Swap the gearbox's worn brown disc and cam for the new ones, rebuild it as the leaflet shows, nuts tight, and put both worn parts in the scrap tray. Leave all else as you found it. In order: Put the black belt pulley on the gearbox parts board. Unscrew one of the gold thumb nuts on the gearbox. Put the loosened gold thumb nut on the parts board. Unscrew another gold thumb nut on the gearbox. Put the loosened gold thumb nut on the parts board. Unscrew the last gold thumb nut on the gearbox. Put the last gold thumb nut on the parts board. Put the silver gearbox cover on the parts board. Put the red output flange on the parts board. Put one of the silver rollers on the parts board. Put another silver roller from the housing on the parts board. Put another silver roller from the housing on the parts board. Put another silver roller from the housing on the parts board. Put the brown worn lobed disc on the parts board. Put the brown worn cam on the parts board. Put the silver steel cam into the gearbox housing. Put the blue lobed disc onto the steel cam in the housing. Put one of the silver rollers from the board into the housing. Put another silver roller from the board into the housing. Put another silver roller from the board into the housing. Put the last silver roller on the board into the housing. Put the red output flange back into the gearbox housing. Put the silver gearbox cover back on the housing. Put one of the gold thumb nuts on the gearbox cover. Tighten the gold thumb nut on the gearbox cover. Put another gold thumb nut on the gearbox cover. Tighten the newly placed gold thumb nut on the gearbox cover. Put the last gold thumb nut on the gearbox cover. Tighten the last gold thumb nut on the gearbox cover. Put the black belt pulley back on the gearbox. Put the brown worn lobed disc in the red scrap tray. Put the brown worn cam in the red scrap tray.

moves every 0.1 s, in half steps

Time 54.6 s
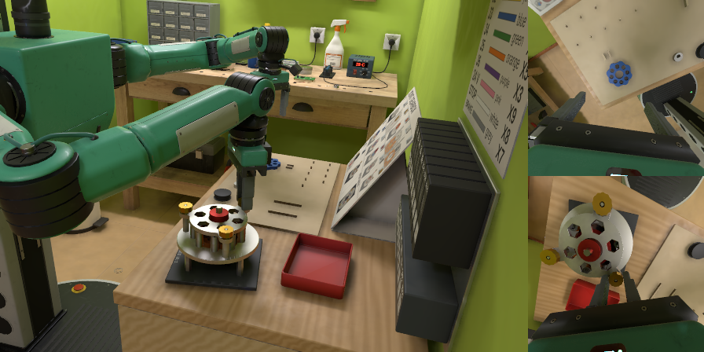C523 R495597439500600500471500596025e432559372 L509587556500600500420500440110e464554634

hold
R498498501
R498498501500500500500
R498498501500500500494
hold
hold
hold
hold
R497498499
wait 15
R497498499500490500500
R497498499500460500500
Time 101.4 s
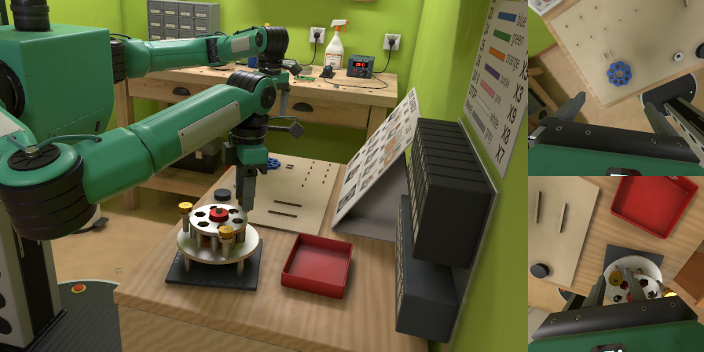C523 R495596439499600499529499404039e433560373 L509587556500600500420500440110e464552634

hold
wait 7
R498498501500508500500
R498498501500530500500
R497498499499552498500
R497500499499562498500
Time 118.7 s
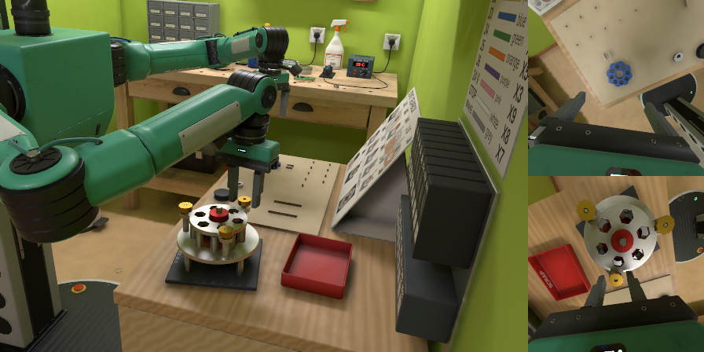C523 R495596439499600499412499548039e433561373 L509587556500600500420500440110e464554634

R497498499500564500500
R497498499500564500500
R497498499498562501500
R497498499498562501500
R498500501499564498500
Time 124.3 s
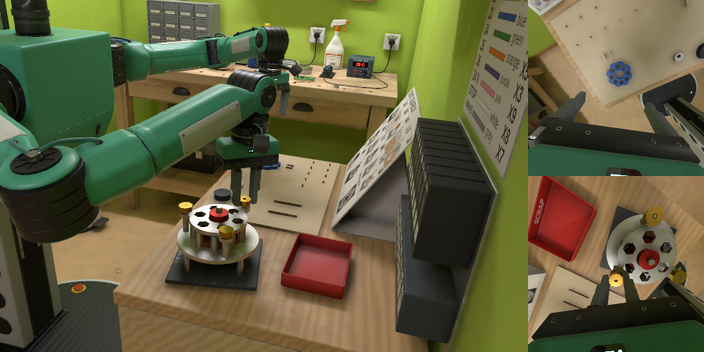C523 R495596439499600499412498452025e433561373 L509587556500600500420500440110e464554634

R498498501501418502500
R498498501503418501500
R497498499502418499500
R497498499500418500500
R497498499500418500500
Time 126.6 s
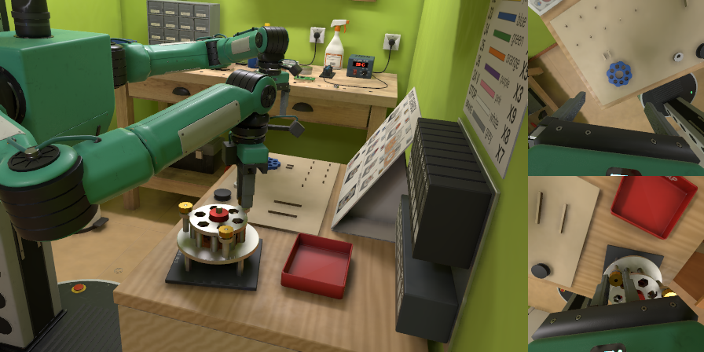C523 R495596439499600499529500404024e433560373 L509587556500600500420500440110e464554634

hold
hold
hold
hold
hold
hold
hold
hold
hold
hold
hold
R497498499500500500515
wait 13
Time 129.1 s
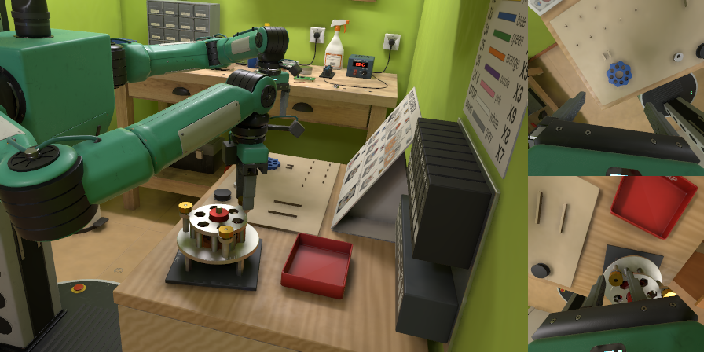C523 R495596439499600499529500404039e433560373 L509587556500600500420500440110e464554634

R497498499500510500500
R498498501500534500500
R498498501499554498500
R497500499499562498500
R497500499500562500500
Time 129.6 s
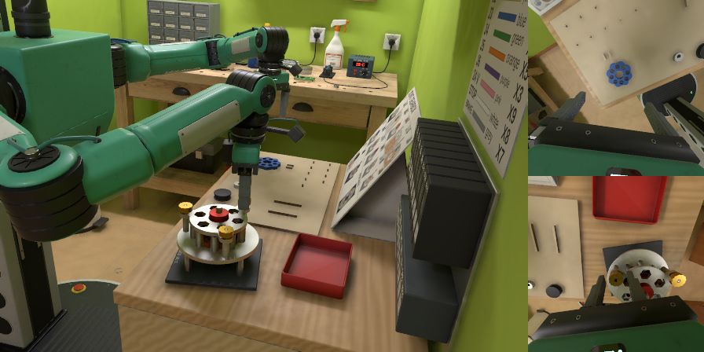C523 R495596439500600499490499400039e433560373 L509587556500600500420500440110e464554634

R497498499500562500500
R497498499500564500500
R497498499500564500500
R497498499500564500500
R498498501499562498500
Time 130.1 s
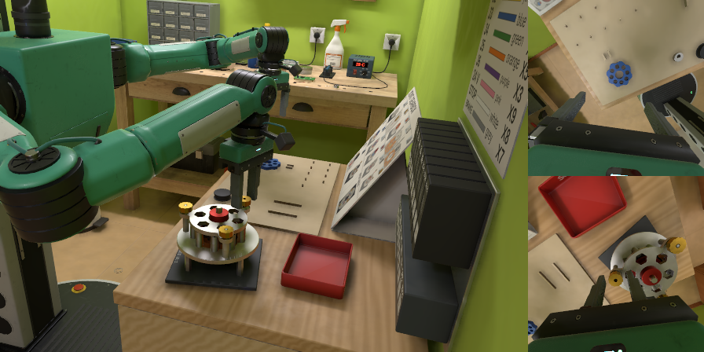C523 R495596439499600500437499422039e433561373 L509587556500600500420500440110e464554634

R498500501497562499500
R498500501498562501500
R499498498500564500500
R499498498499564498500
R497498499499564498500
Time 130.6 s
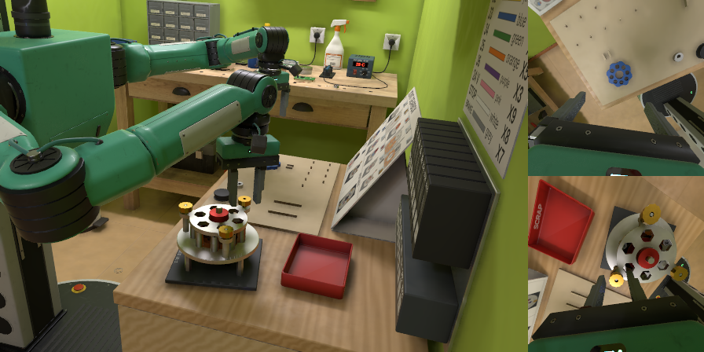C523 R495596439499600499405499470039e433561373 L509587556500600500420500440110e464554634

R496498501500562500500
R497498499500562500500
R497498499500562500500
R497498499499564498500
R498498501499564498500
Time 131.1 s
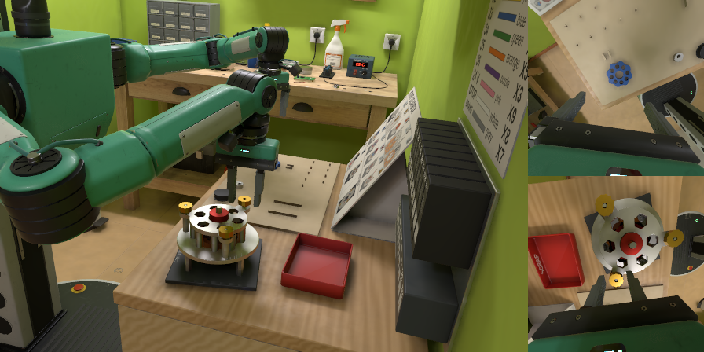C523 R495596439499600499404499527039e433561373 L509587556500600500420500440110e464554634

R498498501500562500500
R498498501500562500500
R497498499497564499500
R497498499497564499500
R497498499500562500500
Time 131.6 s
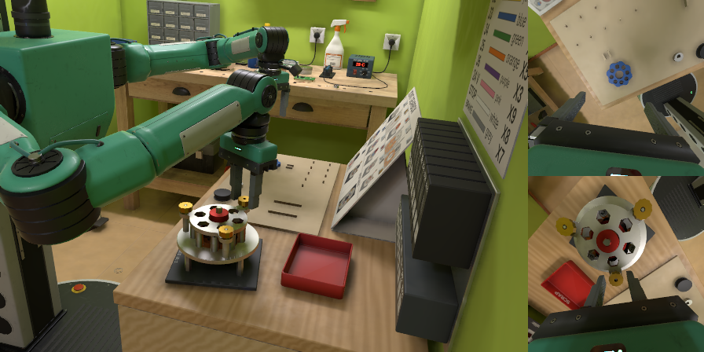C523 R495596439499600499434500575039e434562373 L509587556500600500420500440110e464554634

R497498499500562500500
R497498499500564500500
R496498501499554498500
R497500499500530500500
R497500499
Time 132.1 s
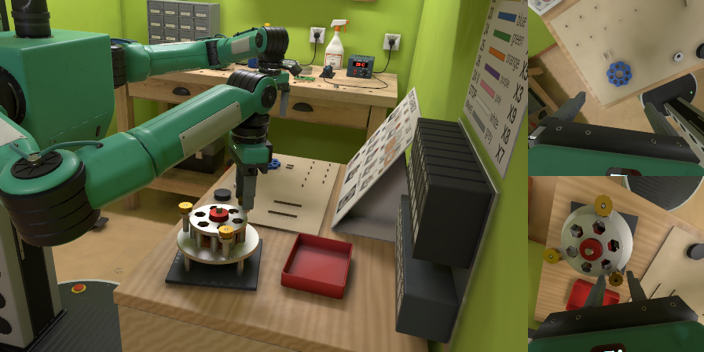C523 R495596439498600500471500596039e434562373 L509587556500600500420500440110e464554634

R497498499500500500500
hold
hold
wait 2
R498498501500500500497
hold
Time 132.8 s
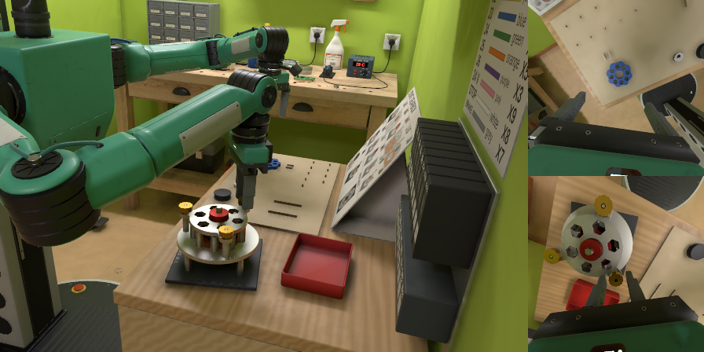C523 R495596439498600500471500596036e434562373 L509587556500600500420500440110e464554634

R497500499500500500497
hold
R497498499500500500497
hold
R498498501500500500497
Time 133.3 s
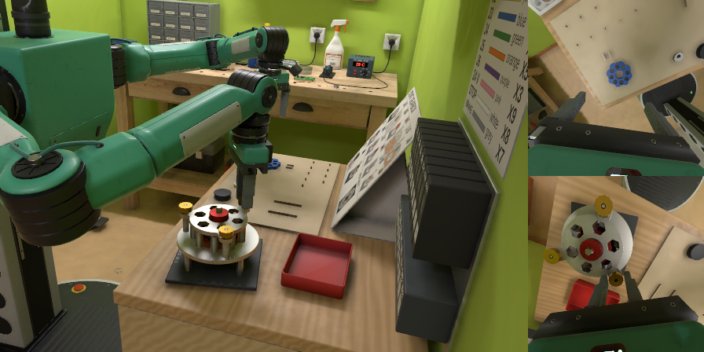C523 R495596439498600499471500596027e434562373 L509587556500600500420500440110e464554634

hold
R497498499500500500497
R497498499
R497498499499500498497
hold
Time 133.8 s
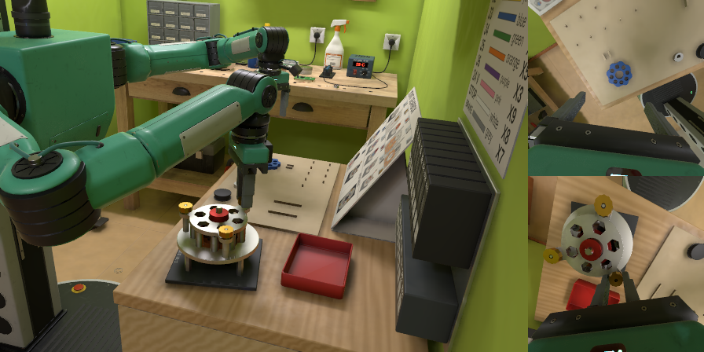C523 R495596439499600499471500596025e434562373 L509587556499600500420500440110e464554634

R497498499500500500497
hold
hold
R497498499500500500497
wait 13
R497498499502488499500
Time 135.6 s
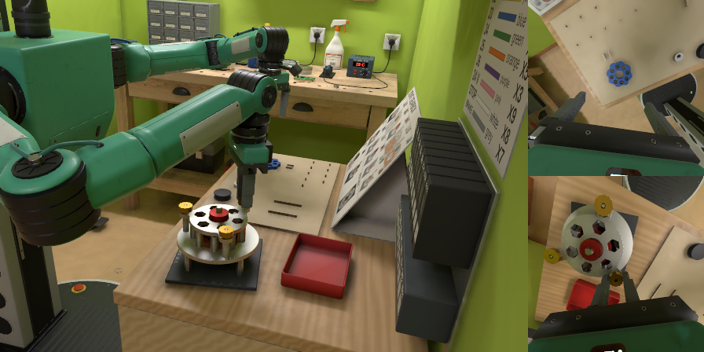C523 R495596439498600499470500595024e434562373 L509587556500600500420500440110e464554634

R497498499502456499500
R497498499500430500500
R497498499500420500500
R497498499501418502500
R497498499501418502500
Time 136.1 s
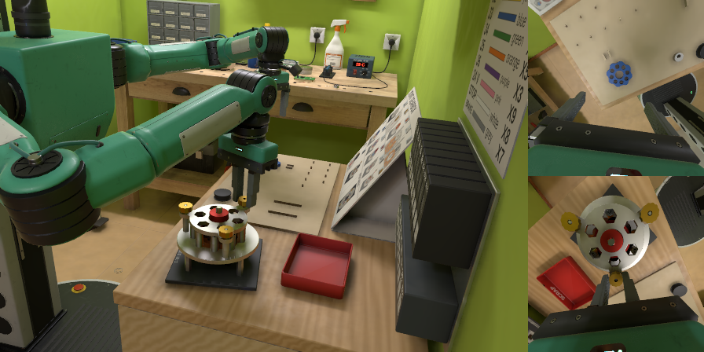C523 R495596439498600499419499558024e434562373 L509587556500600500420500440110e464554634

R497498499503418501500
R498498501502418499500
R497498499500418500500
R497498499500418500500
R498498501501420502500
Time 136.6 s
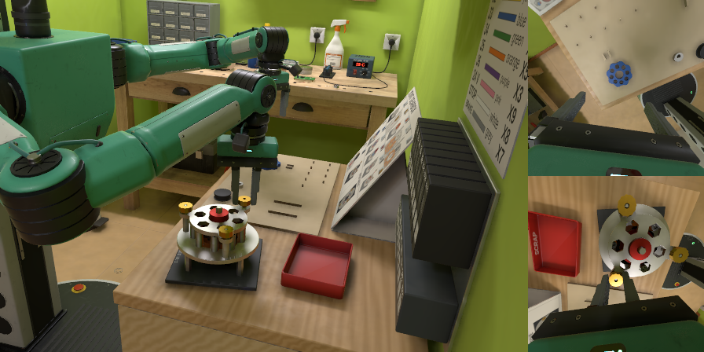C523 R495596439499600499401499487024e433562373 L509587556500600500420500440110e464554634

R498498501503420501500
R497498499503418501500
R497498499500418500497
R497498499500418500500
R498498501500418500500
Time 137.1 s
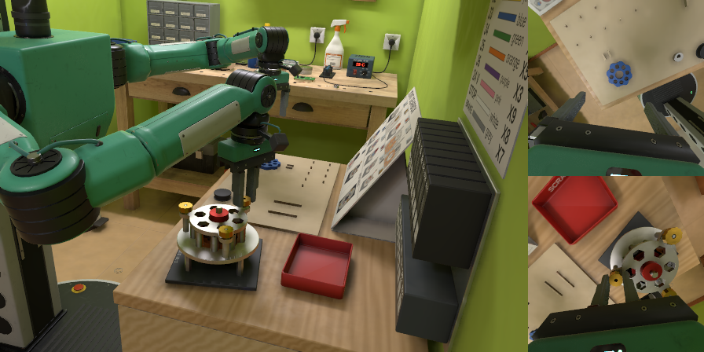C523 R495596439499600499436499423024e433561373 L509587556500600500420500440110e464554634

R499498498502420499497
R497498499502420499500
R497498499501418502500
R498498501501418502500
R498498501500418500500
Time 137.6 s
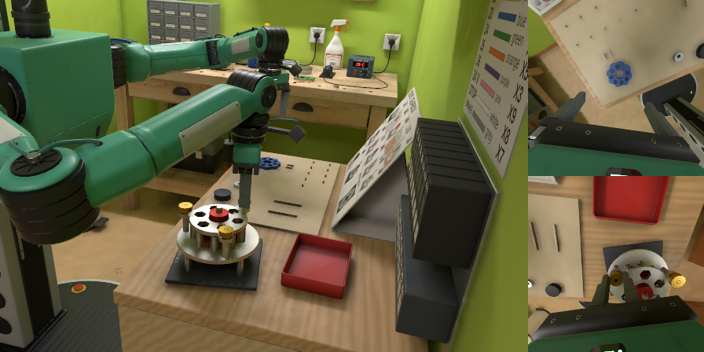C523 R495596439499600499505500400024e433561373 L509587556499600500420500440110e464554634

R497498499502432499500
R497498499500462500500
R497498499500488500500
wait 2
R497498499500500500500
hold
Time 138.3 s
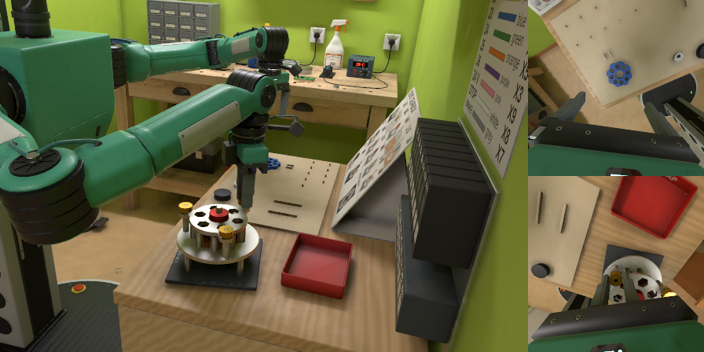C523 R495596439499600499529500404024e433561373 L509587556500600500420500440110e464554634

R498496501e500488500
Le503500497
R497496499e500484500
R497500499 Le503508497
R497494499e500486500
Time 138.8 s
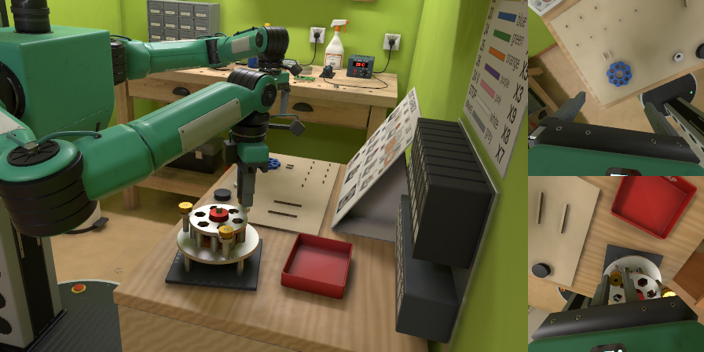C523 R495595439499600499529500404024e433558373 L509587556500600500420500440110e464553634

R497498499 Le505508496
hold
R497500499
R498494501
R497494499
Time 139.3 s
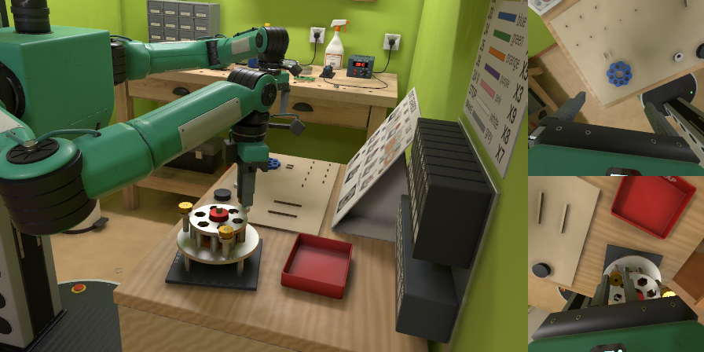C523 R495595439499600499529500404024e433558373 L509587556499600500420500440110e464554634

hold
R497496499
hold
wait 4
R498482501500500500493e500480500
R499466503501502497500e500458500 Le503502497
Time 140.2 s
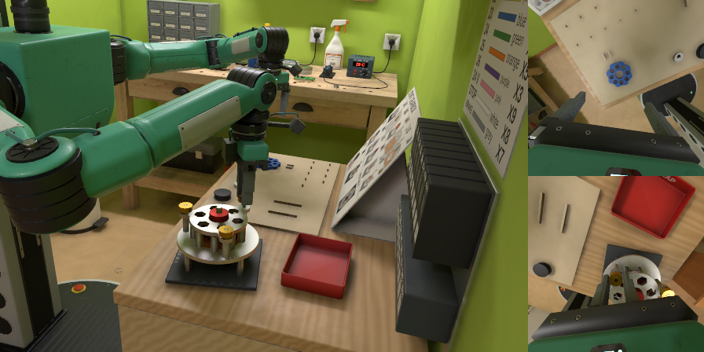C523 R495594439499600499529500404024e433556373 L509587556499600500420500440110e464553634

R496456514501508497500
R493462530500514500500
R494472546500522500500
R492490559500528500500
R490498565502530499500
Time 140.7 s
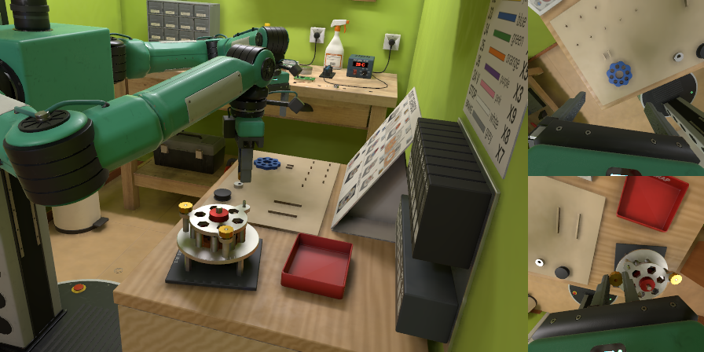C523 R494586448500600500514500401023e437550377 L509587556500600500420500440110e464554634

R490502565502530499500
R491506560500532500500
R490514558500530500500
R492530553500524500500
R497550547502518499500e520518529
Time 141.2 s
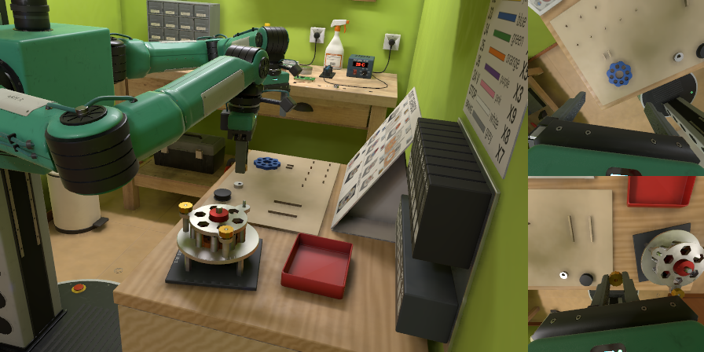C523 R493589463500600500489500401023e445551386 L509587556500600500420500440110e464554634

R499564540501514497500
R496568533499512498500
R496572527500510500500
R497574518
R497566509502502499500
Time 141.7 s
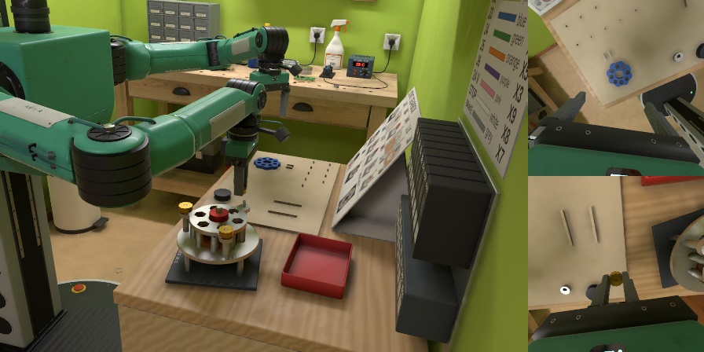C523 R493609473500600500478500403023e448559392 L509587556500600500420500440110e464555634

R497556503
R497540499
R499526498
R497512499
R497502499
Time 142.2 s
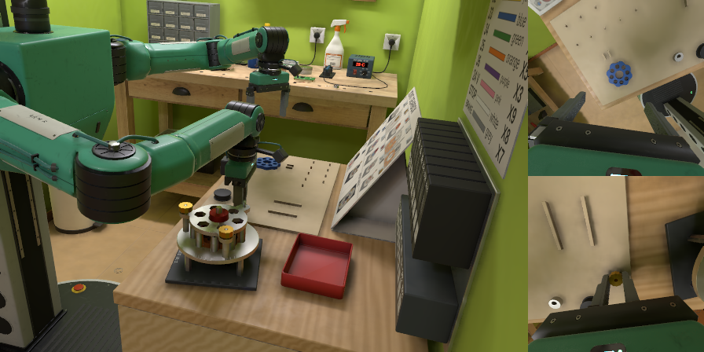C523 R493619473500600500477500403023e447565392 L509587556500600500420500440110e464555634

hold
hold
R497500499
R497502499
R497504499
R497504499
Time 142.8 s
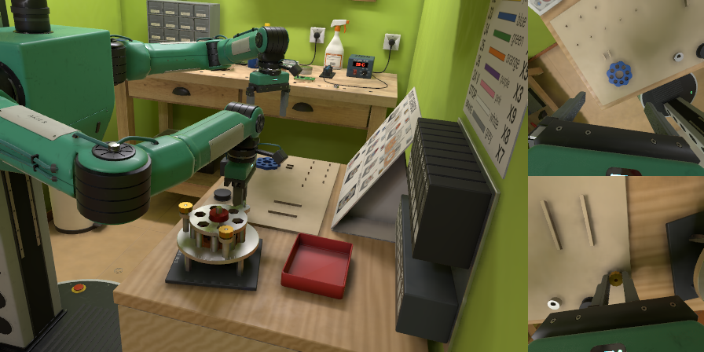C523 R493619473500600500477500403023e447565392 L509587556499600500420500440110e464555634

R497506499
R497506499
R497498499
hold
hold
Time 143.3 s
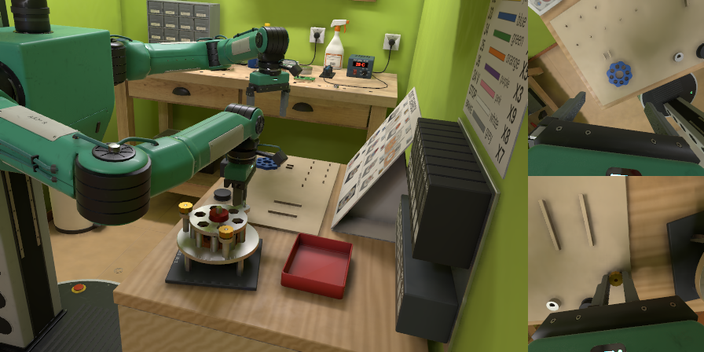C523 R492620473500600500477500403023e447565392 L509587556499600500420500440110e464555634

hold
hold
hold
R499498498500500500514
R499498498500502500511
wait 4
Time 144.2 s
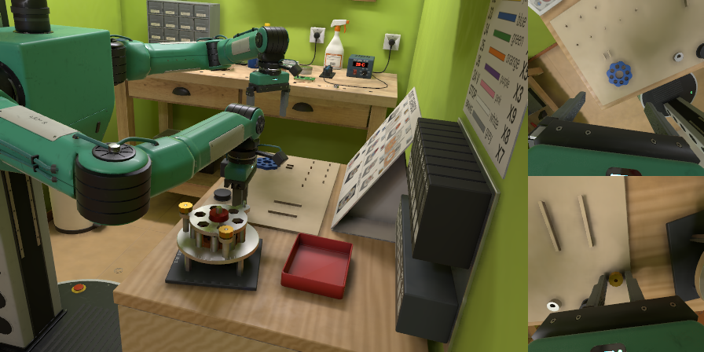C523 R493620473500600500477500403034e447565392 L509587556500600500420500440110e464555634

R497480499
R497460499
R497434497
R496422493
R496430489500512500500
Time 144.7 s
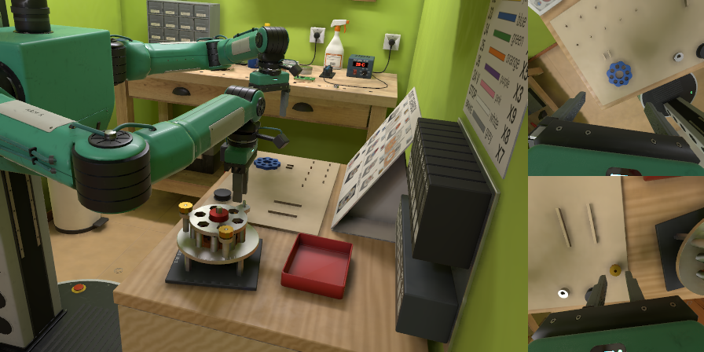C523 R492608473500600500477500403034e448559391 L509587556499600500420500440110e464555634

R497448484500526500500
R498458482500534500500
R497460480500536500500
R497460478500536500500
R496458476500534500504
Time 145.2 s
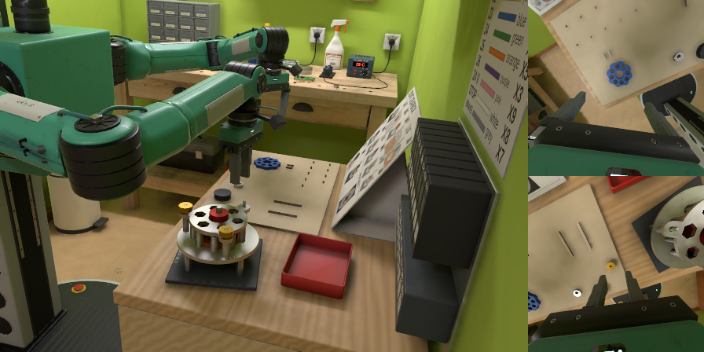C523 R492596468500600500450500413034e446553388 L509587556499600500420500440110e464555634

R496460476500534500500
R496462476500534500497
R497466472500536500500
R496472470500536500500
R496480468500534500500
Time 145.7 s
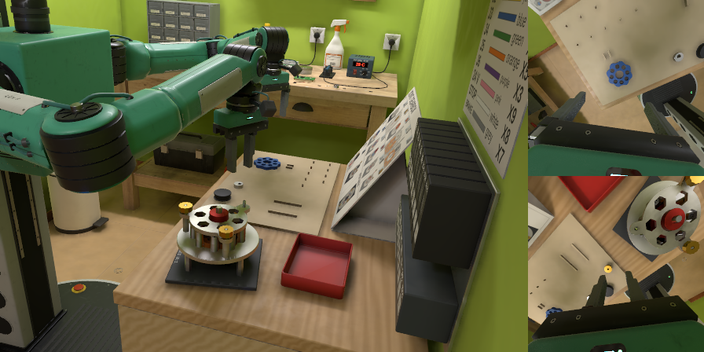C523 R492587461500600500425500434035e443549384 L509587556499600500420500440110e464555634

R494486464500534500500
R494492462500534500500
R495496460500534500504
R494498458500534500500
R494498458500534500497
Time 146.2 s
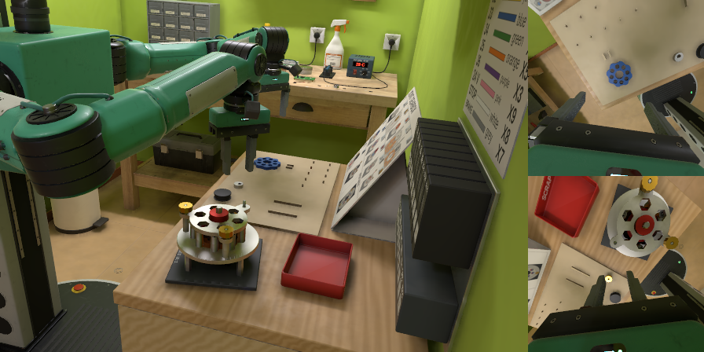C523 R491585451500600500408500460039e437548377 L509587556499600500420500440110e464555634

R494498458500534500500
R494498458500536500500
R494498458500536500500
R494498458500534500500
R494500458500534500500
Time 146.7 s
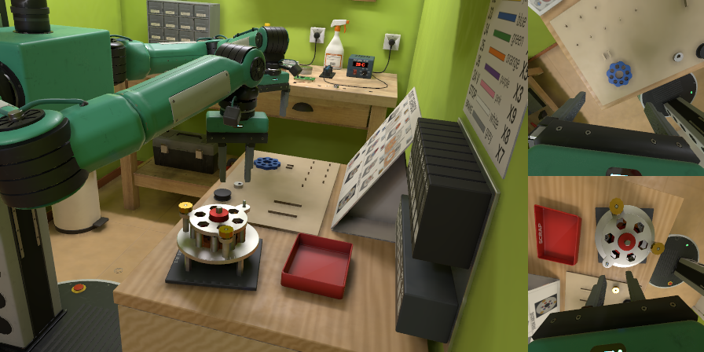C523 R490585442500600500401500489036e431548371 L509587556499600500420500440110e464555634

R495500460500534500500
R496498457500534500500
R496498457500534500500
R494498458500534500500e477494480
R493498460500536500500
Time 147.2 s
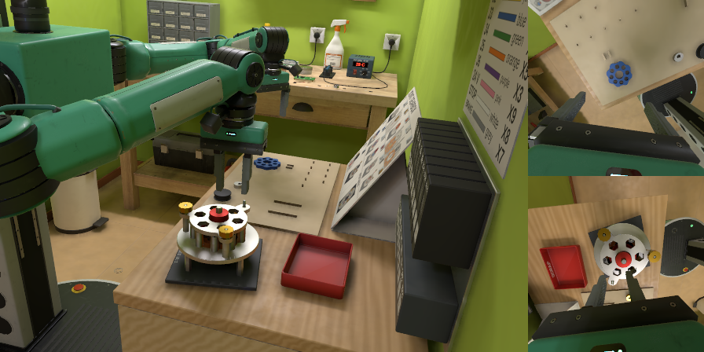C523 R489585429500600500403500523036e424548365 L509587556499600500420500440110e464555634

R494498458499536498500
R494500458500534500500
R495498460500534500500
R495498460500534500500
R495498460500534500500
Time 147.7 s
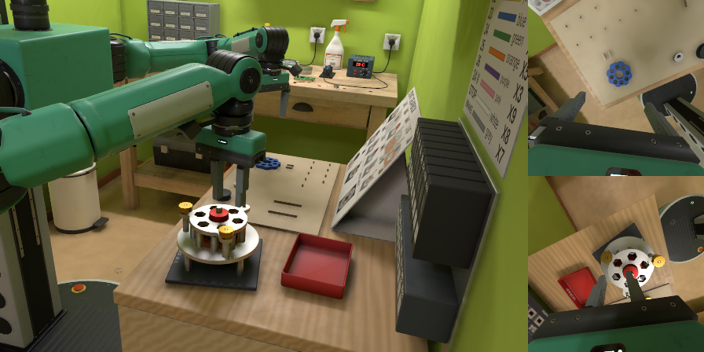C523 R488586419500600500415500553036e418548360 L509587556500600500420500440110e464554634

R496502461500534500500
R496514470498526501500
R497526480498516501500
R499528490
R497526497
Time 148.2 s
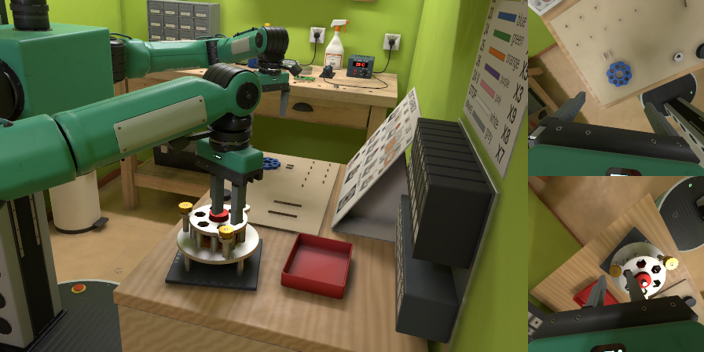C523 R488590412500600500427500569036e414550358 L509587556500600500420500440110e464554634

R496514501499500498500
R498504501
hold
hold
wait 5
R497504499
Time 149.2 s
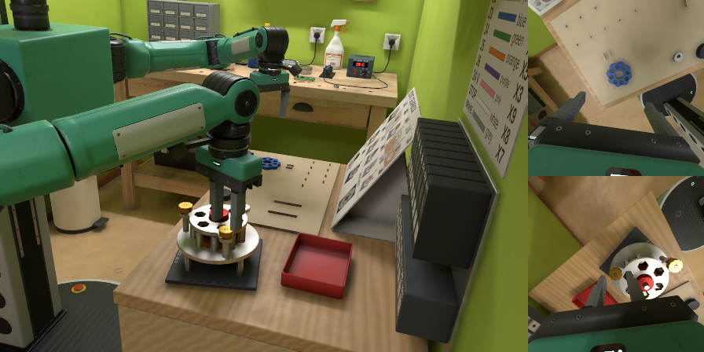C523 R488592412500600499427501569036e413551357 L509587556500600500420500440110e464554634

R497510499500500500503
R496516499
R496520499502500499497
R497518499
R500510500500500500500
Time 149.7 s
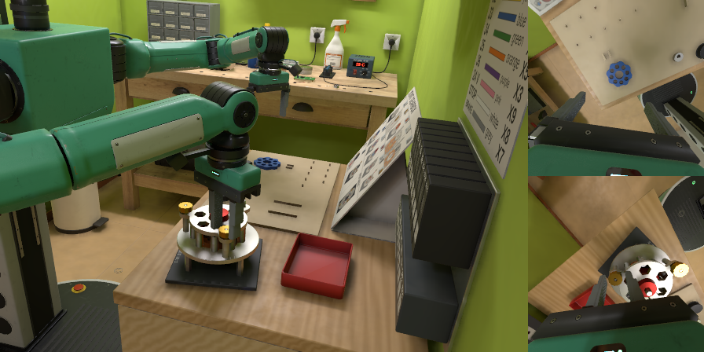C523 R488597411500600500427500569035e413553357 L509587556500600500420500440110e464554634

R498502501
hold
hold
hold
R498498501500500500496
hold
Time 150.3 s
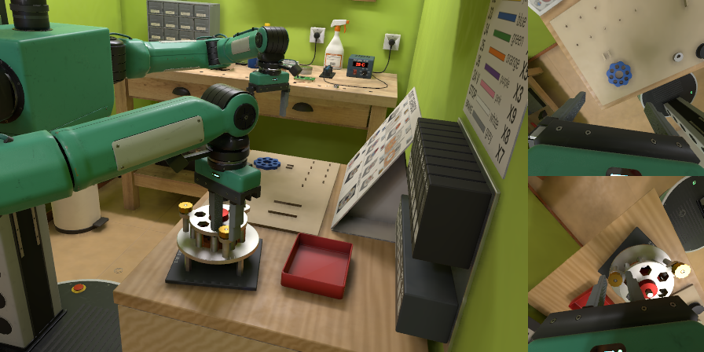C523 R488597411500600500427500569031e413553357 L509587556500600500420500440110e464554634

R500498500500500500496
hold
R497498499500500500496
hold
R496498501500500500496
hold
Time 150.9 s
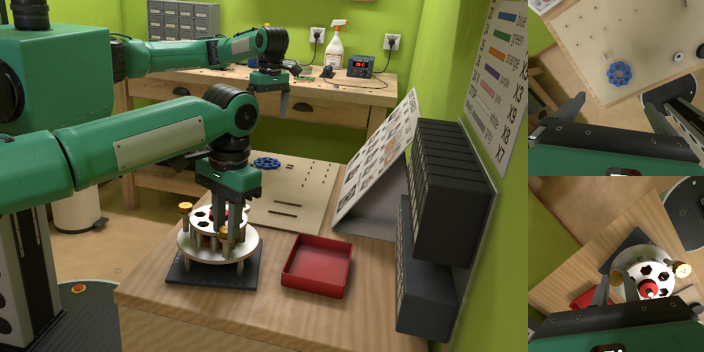C523 R488597411500600500427500569025e413553357 L509587556499600500420500440110e464554634

R496498501500500500496
R498498501
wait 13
R498498501500492500500
R498498501500480500500
R498498501500472500500
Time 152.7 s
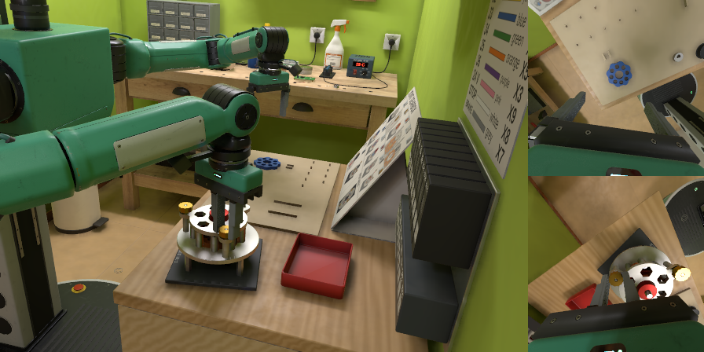C523 R488597411500600500421500562025e413553357 L509587556500600500420500440110e464554634

R497498499500468500500
R497498499500468500505
R497498499500468500500
R498498501500470500500
R498498501500468500500
